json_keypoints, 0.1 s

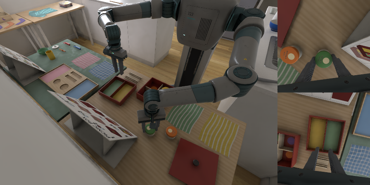R 561 -298 160, 0 0 -100, 8 -100 0, 35. L 724 65 36, 0 0 -100, 70 -71 0, 58. Base. Camera 1022 235 722, -52 -42 -75, -61 79 -3
{"right": {"points": [561.1, -297.1, 279.9, 559.1, -270.2, 159.8, 563.4, -324.9, 160.0]}, "left": {"points": [724.1, 65.1, 155.6, 751.6, 37.7, 35.5, 696.6, 93.2, 35.7]}, "base": [0.0, 0.0, 0.000]}

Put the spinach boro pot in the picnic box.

{"right": {"points": [561.0, -297.1, 280.0, 559.1, -270.1, 159.9, 563.4, -324.8, 160.1]}, "left": {"points": [724.1, 65.2, 158.0, 750.2, 39.1, 37.9, 697.8, 92.0, 38.2]}, "base": [-0.1, -0.1, 0.000]}
